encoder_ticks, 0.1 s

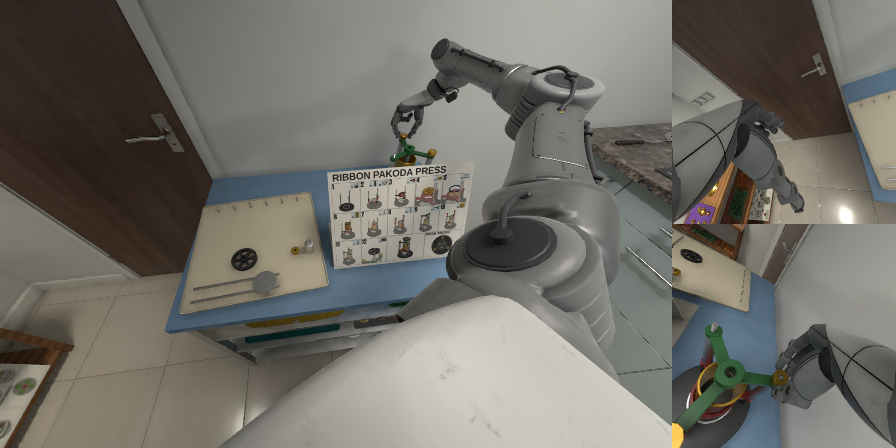R joints 52 85 -51 57 125 -69 -60, 606 -688 222, 0 0 -100, 79 61 -1, 22, tips 15 30 134, 26 70 135, 7 67 136, -11 44 71. L joints 62 69 -19 124 75 -106 57, 583 313 465, 0 0 -100, -100 0 0, 104, tips 9 10 133, 25 -112 135, 7 -113 135, -11 -113 131. Torso joints 748. Base. Head -35 50. Camera 118 -45 642, 52 -36 -77, -57 -82 0
2641,3013,1465,2696,3465,1266,1370,22,15,30,134,26,70,135,7,67,136,-11,44,71,2751,2838,1832,3462,2904,841,2696,104,9,10,133,25,-112,135,7,-113,135,-11,-113,131,748,0,0,2048,1650,2621

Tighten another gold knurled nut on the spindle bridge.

2614,3058,1446,2787,3449,1371,1501,4,17,51,128,24,59,132,6,61,132,-11,44,68,2751,2839,1833,3463,2904,841,2696,104,9,10,133,25,-112,135,7,-113,135,-11,-113,131,748,0,0,2048,1651,2621
